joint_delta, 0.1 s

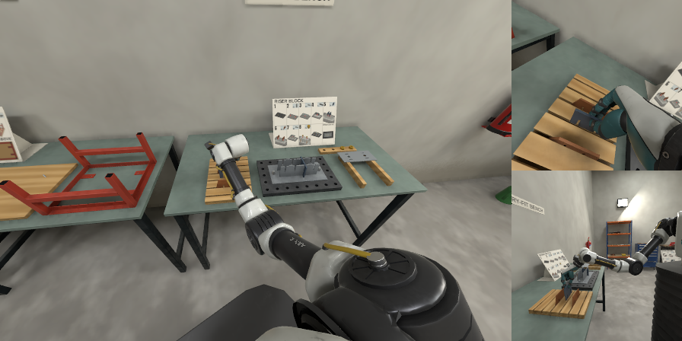R joints 41 3 72 -4 -74 29, 661 -262 88, 9 19 -98, 90 -43 0, 0, tips 15 38 124, 23 52 126, 6 53 125, -10 43 56, -22 42 51. Torso joints 373. Base. Head -32 42. Camera 75 -48 636, 61 -39 -68, -53 -85 1

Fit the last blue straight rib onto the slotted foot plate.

R536506546492414514500t504518493i498489496m500493496r500500500l501499501 B500500500
